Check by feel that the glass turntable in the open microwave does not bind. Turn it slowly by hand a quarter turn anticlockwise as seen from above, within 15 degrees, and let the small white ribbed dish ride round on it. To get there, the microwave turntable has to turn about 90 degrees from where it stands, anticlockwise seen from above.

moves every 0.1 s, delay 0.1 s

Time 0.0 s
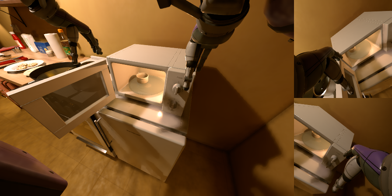C541 R531535315500600500539500592096t515488623i521606624m504606625r487607622e588507262 L444531348500600500461500408096t515512623i521394624m504394625r487393622e386512276

hold
Rt507504501i500503499m500501500
Rt537526501i501509496m500509499r500504499
Rt558557487i503525486m500522495r499513495
Rt551582467i505530479m500539483r497528485
Rt511588453i505530475m500536479r496531480
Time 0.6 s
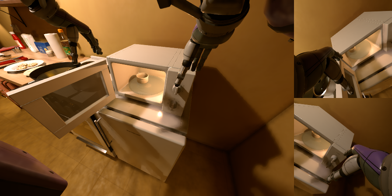C541 R531535315500600500539500592089t552511624i522615620m504616624r487612620e588507262 L444531348500600500461500408096t515512623i521394624m504394625r487393622e386512276

Rt486562464i503516485
Rt480532481i501505495m501508491r498509492
Rt488510496i499498502m501501499
Rt494494506i493473520m500480514r500491508
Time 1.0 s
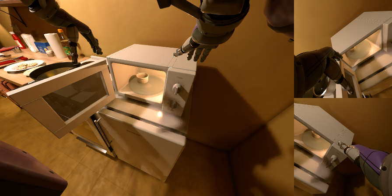C541 R531535315500600500539500592033t564599577i527642600m504652604r483642601e588507262 L444531348500600500461500408096t515512623i521394624m504394625r487393622e386512276

Rt491479512i490441528m499426519r502447520
Rt481465511i492421520m501399486r505408498
Rt467459500i498433505m502420456r507413458
Rt466458497i501466498m503464457r506452450
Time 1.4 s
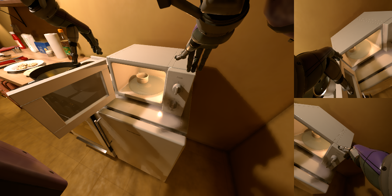C541 R531535315500600500539500592000t558589585i516587628m503579621r484588620e588507262 L444531348500600500461500408096t515512623i521394624m504394625r487393622e386512276

Rt468458496i501488498
Rt469458492m500498493r500499491
Rt470459491r500500495
R496501500t472461492m500500497e498496500
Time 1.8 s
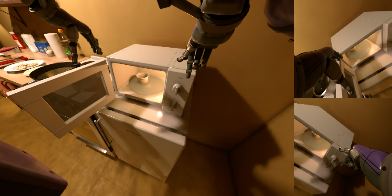C541 R531535315500600500539500592000t552587591i515560628m506544578r490540570e588507262 L444531348500600500461500408096t515512623i521394624m504394625r487393622e386512276

R490503501t472460491e494490500
R480507504501499500500t471459490e487490505
R471513508503498500500t483458485
R463519514505496501500t488466497i501493498
